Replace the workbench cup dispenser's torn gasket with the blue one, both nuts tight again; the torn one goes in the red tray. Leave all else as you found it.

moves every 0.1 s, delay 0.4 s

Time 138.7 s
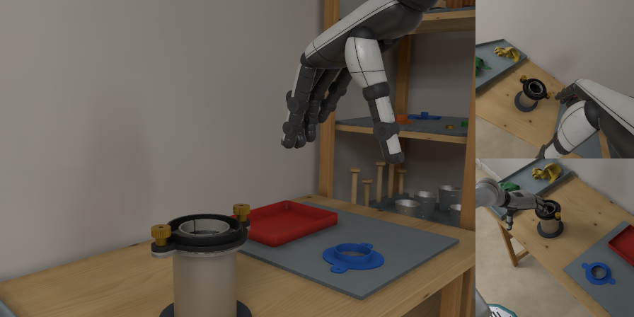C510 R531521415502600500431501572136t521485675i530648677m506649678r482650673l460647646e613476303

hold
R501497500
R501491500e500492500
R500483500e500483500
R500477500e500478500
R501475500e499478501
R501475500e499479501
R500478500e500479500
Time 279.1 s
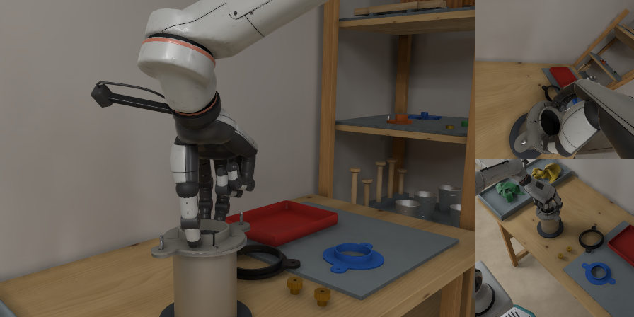C510 R489555433502600500519500598071t521521677i534613678m509613678r486558585l470558576e573454362

R502492501r500502499
R502492501
R501491500
R501490500
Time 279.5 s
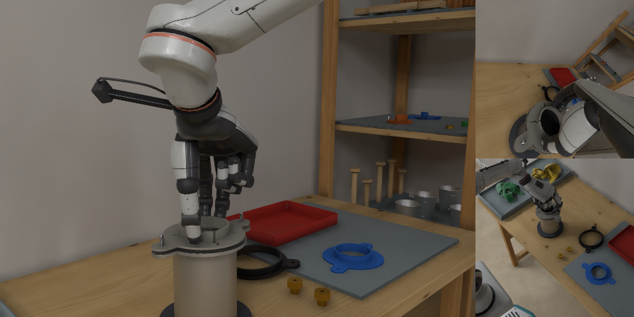C510 R489553433502600500519500598071t521521677i534613678m509613678r486559581l469559573e574454362

R501489500
R502489500
R502493500
hold
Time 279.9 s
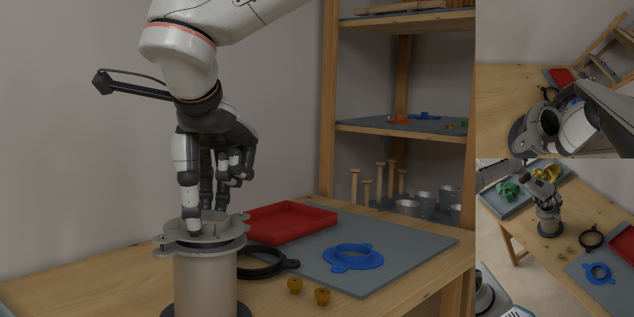C510 R489550433502600500519500598071t521521677i534613678m509613678r486560580l469559572e575453362

R501499500
hold
R502498501
R505497511500499501500
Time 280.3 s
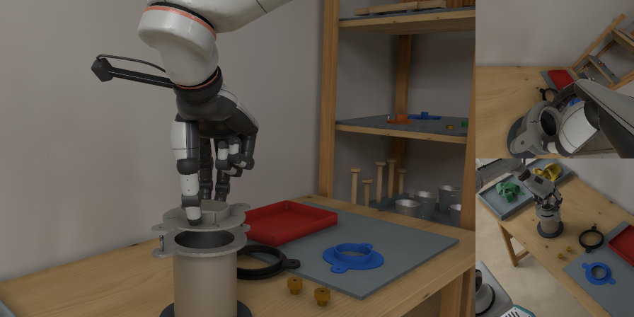C510 R489546433502600500519500598071t521521677i534613678m509613678r486560580l469559572e576453362

R509495523500497501500
R515495537500495500500
R518496546500495500500
R518497550500495500500
R518497550501494500500
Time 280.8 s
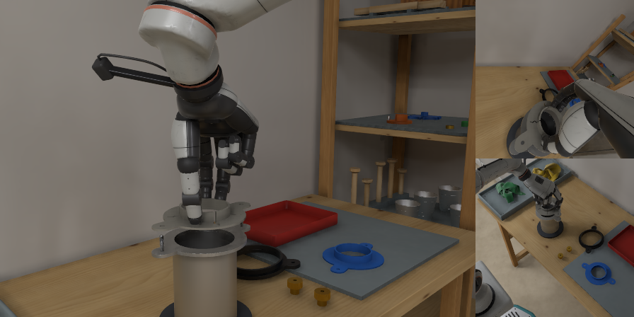C510 R489546435501600500518500598071t521521677i534613678m509613678r486560580l469559572e576453362

R519497551501494501500
R519499550501494501500
R519499552501494500500
R519500554501494500500
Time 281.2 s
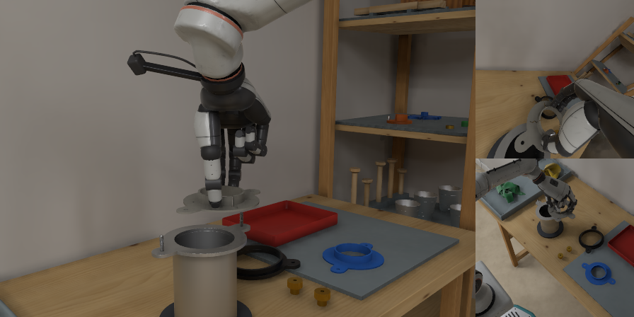C510 R495545453502600499511501599071t521521677i534613678m509613678r486560580l469559572e578453366

R519501554502494501500
R519502552502494501500
R518504552502494501500
R518506552502494500500
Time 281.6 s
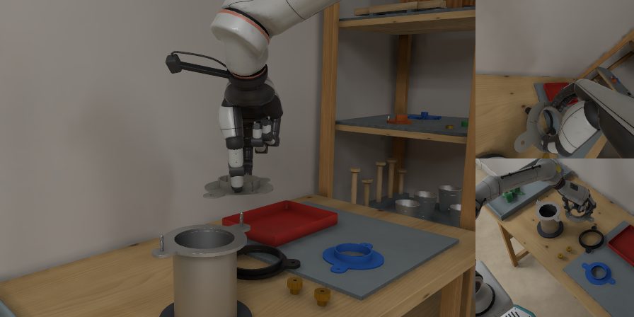C510 R503545475502600498501502600071t521521677i534613678m509613678r486560580l469559572e578454373

R518507552502494500500
R518508551501494501500
R519511550501493501500
R519514549502493501500
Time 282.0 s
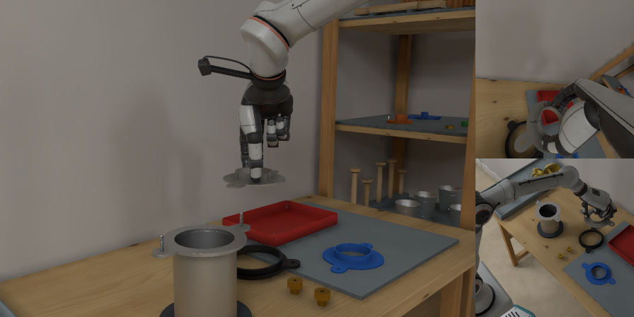C510 R510546499502600498491502600071t521521677i534613678m509613678r486560580l469559572e577458383

R518518549502493501500
R517523546502493501500
R515529542502492500500
R512533535502492500500
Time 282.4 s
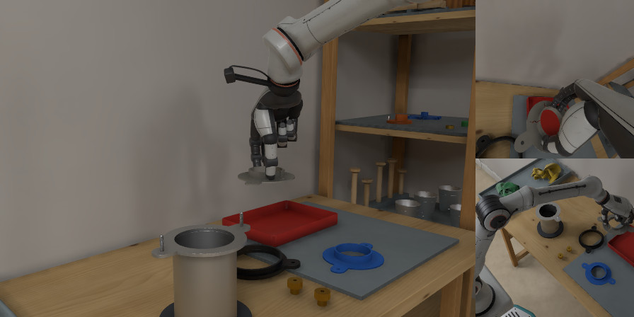C510 R517551521503600498481502598071t521521677i534613678m509613678r486560580l469559572e576465397

R508534525502493501500
R505532516501495501500
R502526508501497501500
R500519503502498501500t503524496r499501499
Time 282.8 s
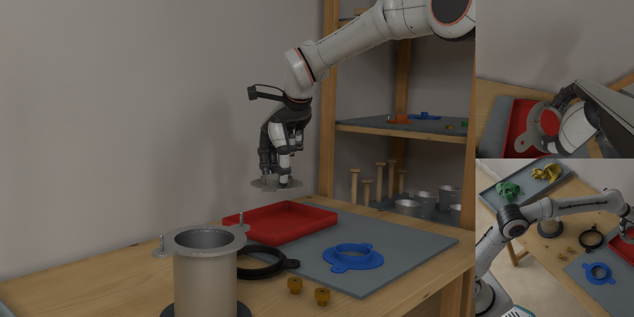C510 R524561541504600499470502595071t521521677i534613678m509613678r486560580l469559572e576477412

R500510500
hold
hold
hold
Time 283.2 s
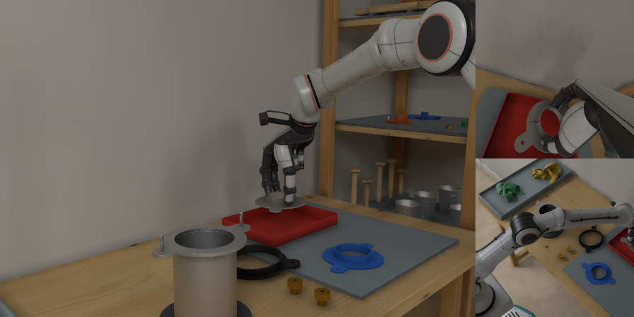C510 R526574549504600499462502593071t521521677i534613678m509613678r486560580l469559572e576487421

hold
Rt501523496
R499498497
hold
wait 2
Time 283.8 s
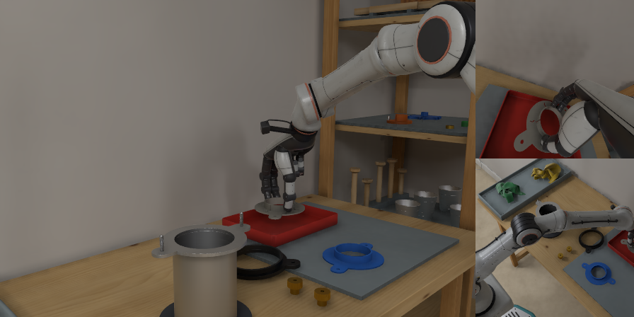C510 R526577550503600501461500592071t522521677i534613678m509613678r485561579l469559572e576487421

R502506496
R503512494
R503515495
R501513498
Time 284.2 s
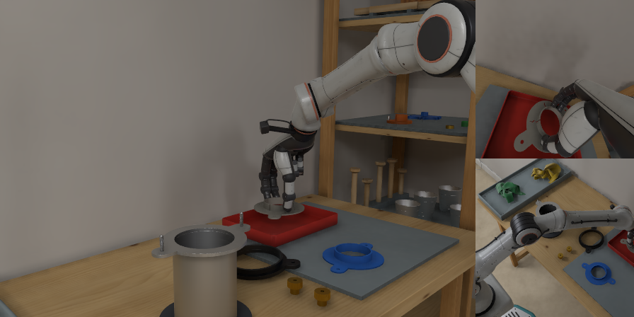C510 R526577549503600501461500592071t522521677i534613678m509613678r485561579l469559572e576486420

R501514499t500523496
R500515499
R501512499
R501507498t500518498i499491499m500491498
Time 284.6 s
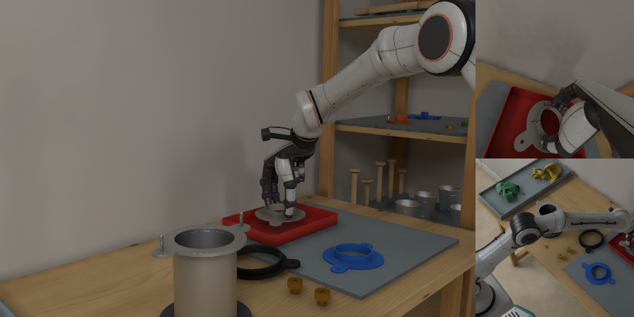C510 R527582548503600501461500592071t522521677i534613678m509613678r485561579l469559572e576486420

Rt500506500i500497500m500497500
Rt500499500i500501500m500501500l500500501
Rt500499500i500501500m500501500l500500501
Rt500499500i500502500m500502500l501500500
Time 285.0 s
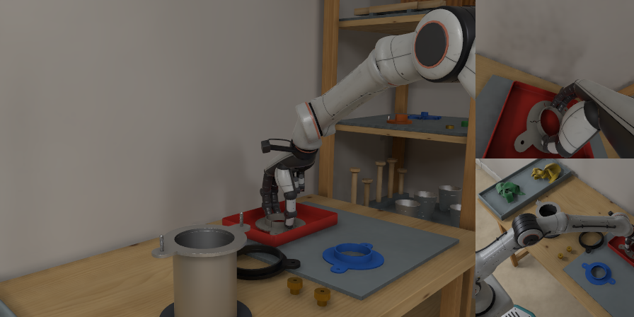C510 R527588548503600501461501592071t521521676i534613678m509613678r485561579l469559572e576488422

Rt500498500i500502500m500502500l501500500
Rt500493500i500506500m500506500r500499502l501499501
Rt500487500i499510500m500510500r500500505l500500504
Rt500486500i499507500m500507500r500498505l501498505
Rt500488500r500497509l501498508
Rl501499505
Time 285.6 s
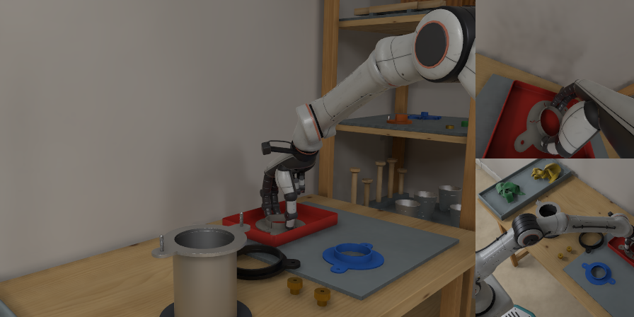C510 R527588548503600501462500592075t521519676i534616678m509616678r485561579l469559572e576488422

Rr500501505l500500504
R500497499t500499500r500500503l500500502
R500487499
R501476498t500501500i500498500m500498500r500499502l501499502
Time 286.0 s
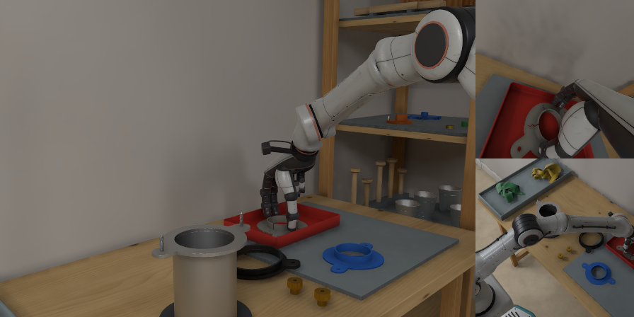C510 R527588548503600501461501592097t521506677i533625678m509624678r485558587l469557579e576488422

R509468487500502500500t500505500
R519469475500505500500i500498500
R525476464500508501500t500505500
R528487457499509500500i500498500m500498500
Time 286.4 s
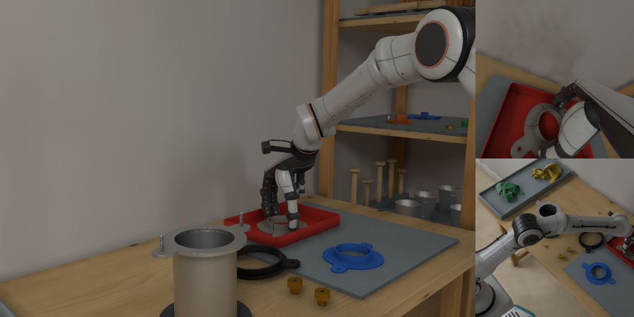C510 R527587548503600500462501592100t521503677i533625678m509624678r486557592l469557583e576488421

R529495455499510500500t500509500i500495500m500495499r500500497l501500498
R530497456499510500500t500501500i501500500m500500499r501500500l501500500
R532499456498510499500t500499500i500502500m500502500r500500501
R533501456498510499500
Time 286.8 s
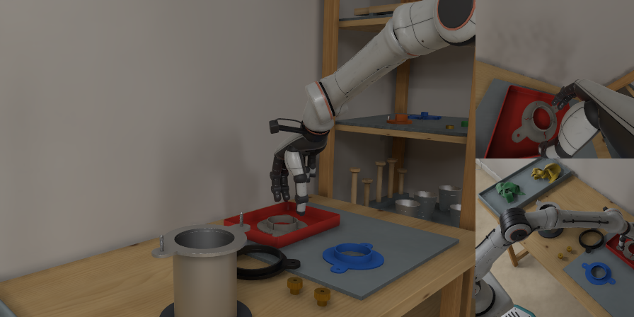C510 R534575538502600501468499595093t521508677i533623678m509623678r486557594l469556584e580474411

R532503457498510499500l500500501
R530506460499509499500
R524510466499508499500
R519514473498506500500
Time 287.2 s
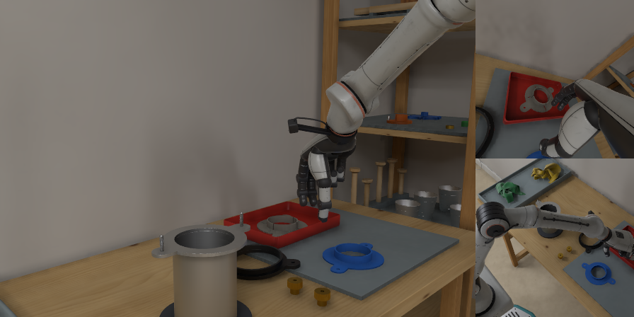C510 R547573519501600501482499598088t521512677i534621678m509621677r486557593l470556584e586461395

R512516483498504500500
R507515491
R503510496499501499500
hold
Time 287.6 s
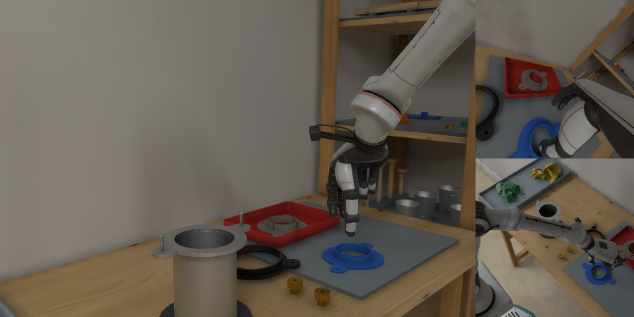C510 R559576502501600501495499600090t521511677i533622678m509622678r486557594l470556585e591454383

hold
hold
hold
hold
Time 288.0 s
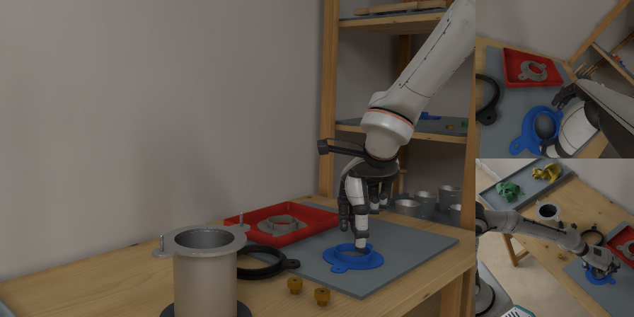C510 R563582498501600500499500600090t521511677i533622678m509622678r486557594l470556585e592454382

R501500500
hold
hold
R501499499
hold
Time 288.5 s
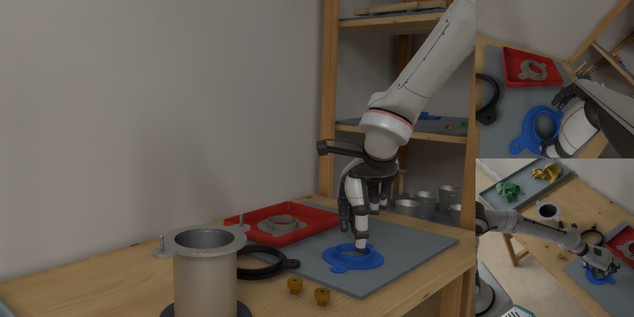C510 R563582498501600500499500600090t521511677i533622678m509622678r486557594l470556585e591454382

R501500499t500503500i500497500m500497500
R499505498i500498500m500498500
R497511496t501510500i500495500m500495500r500500497l500500497
R498514496t500501500i500499500m500499500r501500500l501500500
R499514498t500509500i500495500m500495500r500500498l501500499
R500510499t499497500i501500500m500501500r500500501l500500502
R501506499i500501500m500501500l500500501
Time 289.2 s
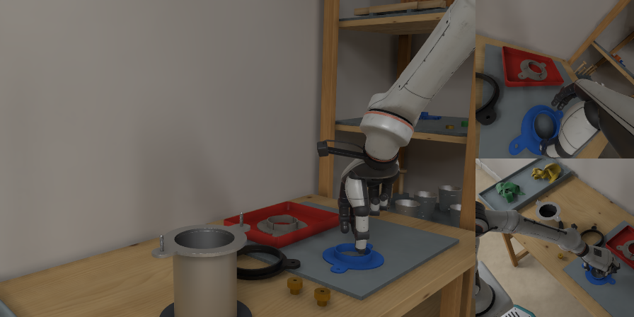C510 R563583497501600500500500600086t521513677i533620678m509620678r486557594l470556585e591454383

R501502499i500502500
Rt500498500
hold
Rt500502500i500497500m500497500
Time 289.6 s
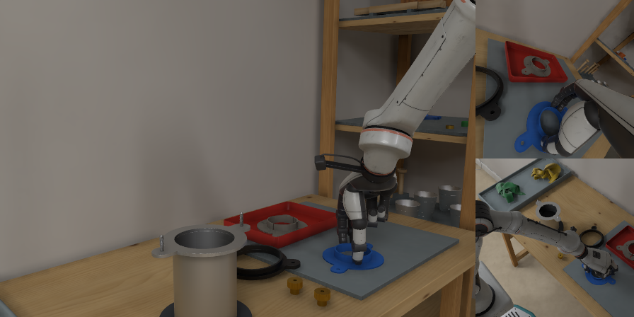C510 R562589497501600499499501600076t521519677i534616678m509616678r486557593l470556584e590456386

Rt500505500i500495500m500495500
Ri500495500m500495500
Ri500501500m500501500
Ri500501500m500501500
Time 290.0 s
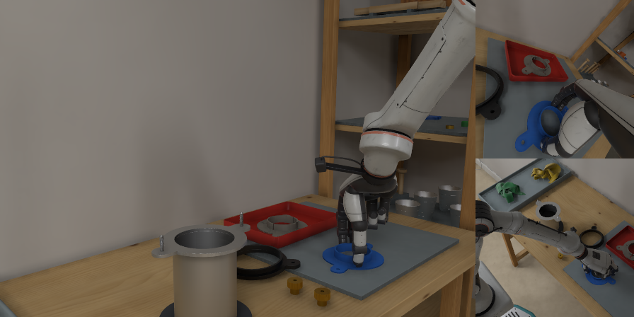C510 R562589497501600499499501600080t521516677i534618678m509618678r486557593l470555585e590456386

hold
R500499500i500498500m500498500
Rt501512499i499493500m500493499r500501497l500500497
Rt501520497i499489499m500489498r500500496l501500496
R500498500t501521497i499489499m500489498r500500496l501501496
R501496499t501522497i499487499m500487498r500500496l501501496
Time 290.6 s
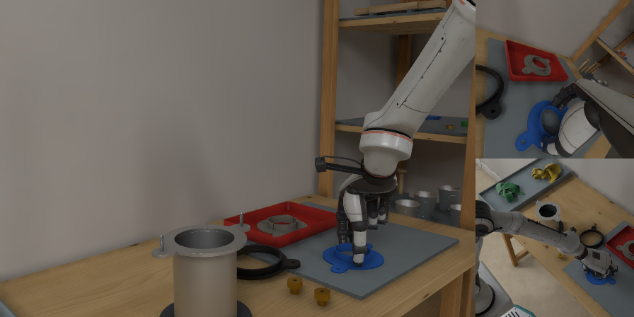C510 R562589496501600499499501600078t521518677i534617678m509617678r486557593l470555585e590456386

R500492499r500500496l501501496
R500490499t501523497r500501496
R500488499r500501496l500501497
R501488499
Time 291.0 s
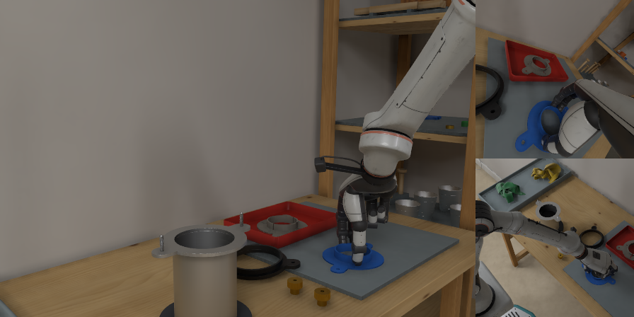C510 R562589496501600499499501600071t521522676i534614678m509614678r486557589l470556580e590456386

R501488499r499501496l500501497
R500490499
R500494500r499501497l500501498
hold
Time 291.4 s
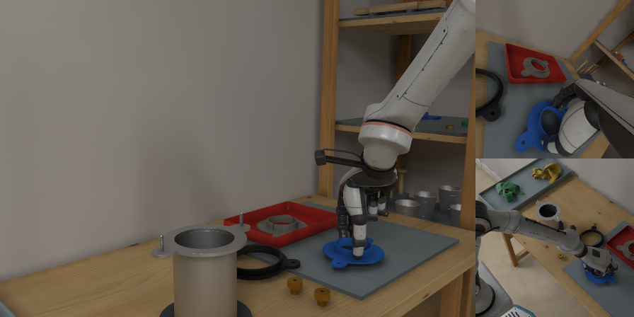C510 R562585496501600500500500600071t521521677i534613678m509613678r486558584l470557576e590455384

Rr500502499l500501499
hold
R501497499
R500488498
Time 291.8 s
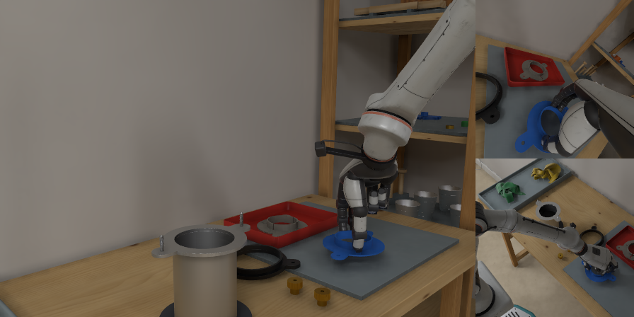C510 R562582496501600500499500600071t521521677i534613678m509613678r486559580l469559573e591454382

R499476497
R495463495500502500500
R492455492500503500500
R485452487500503500500
R479455482499503499500
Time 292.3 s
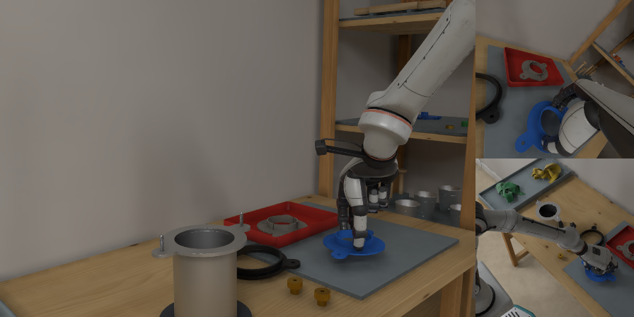C510 R562580496501600500500500600071t521521677i534613678m509613678r486560580l469559572e592454381

R473461477499503499500
R469467473499502500500
R465474470499502500500
R463481468499503500500
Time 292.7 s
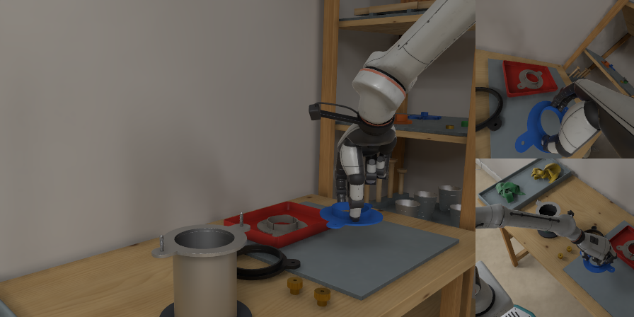C510 R559562493501600501503499600071t521521677i534613678m509613678r486560580l469559572e594450370

R461487466499503500500
R460490465498502500500
R460495465498502500500
R460498464498502500500
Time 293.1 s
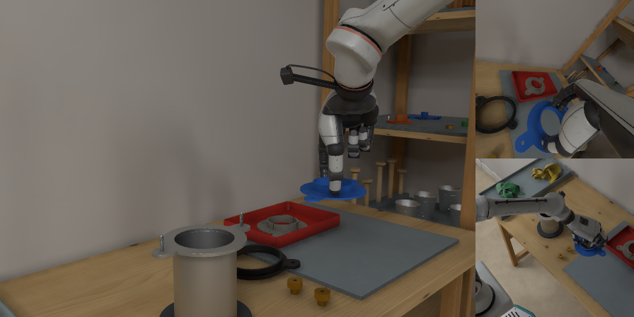C510 R546548482501600501508499600071t521521677i534613678m509613678r486560580l469559572e596449361

R458500463499502501500
R457499463499502501500
R459501464498502500500
R460501465498502500500
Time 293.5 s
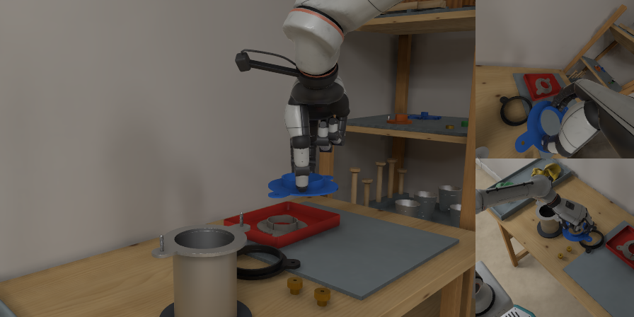C510 R529544467502600500512499599071t521521677i534613678m509613678r486560580l469559572e595449359

R461503465499502500500
R463504467499502501500
R467505470t503523497r499501499
R473505476499501501500
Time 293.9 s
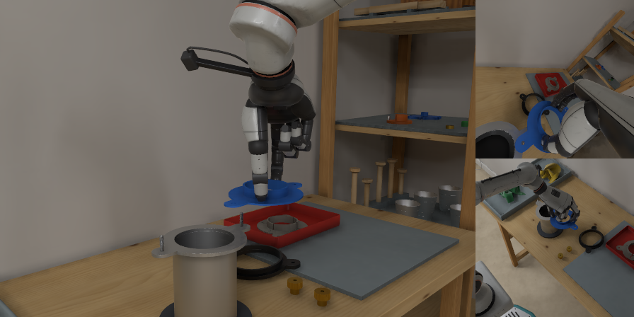C510 R511543452502600500516500599071t521521677i534613678m509613678r486560580l469559572e589450360

R481505484
R487506489
R494504494499500500500
hold
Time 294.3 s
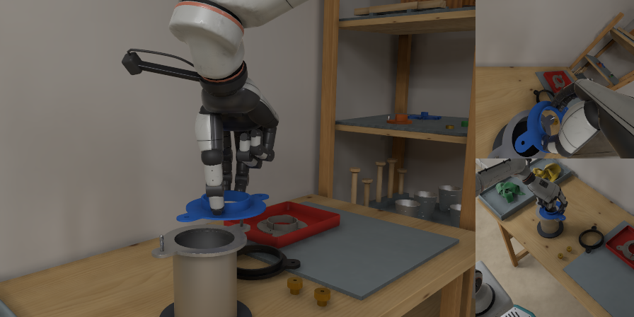C510 R495545438501600500519500598071t521521677i534613678m509613678r486561580l469560572e580451361

R502499501499500501500
Rt500523497m500489498
hold
R501499500
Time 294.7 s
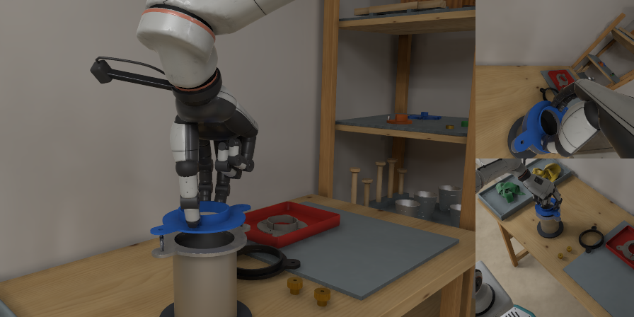C510 R489548432502600500520500598071t522521677i534613678m509613678r485561579l469560572e575453362

hold
hold
hold
hold
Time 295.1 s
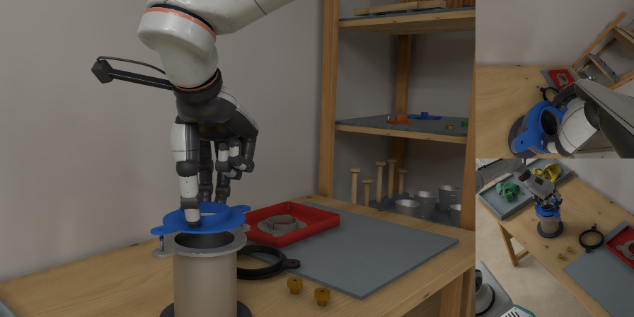C510 R489548433501600499520501598071t522521677i534613678m509613678r485561579l469560572e575453362

R501500501
R501501501
R501503501
R502503500
R501503500
R501502501
R501501500
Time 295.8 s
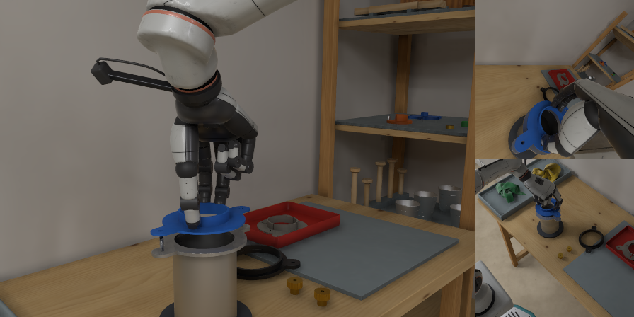C510 R489548433501600499520501598071t521521677i534613678m509613678r485561579l469560572e575453362

R501501499
R502501498
hold
R502500501
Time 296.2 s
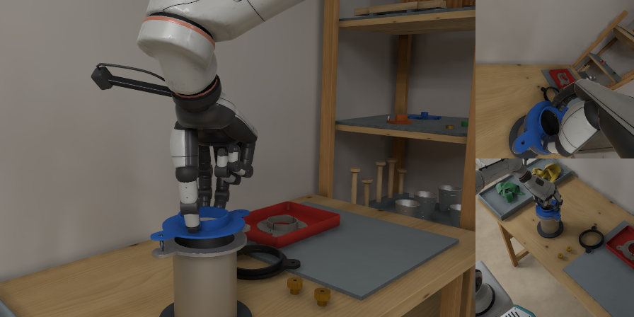C510 R489550433501600499520501598071t521521677i534613678m509613678r485561579l469560572e574453362

R502501503
R501502502
R501502500
hold
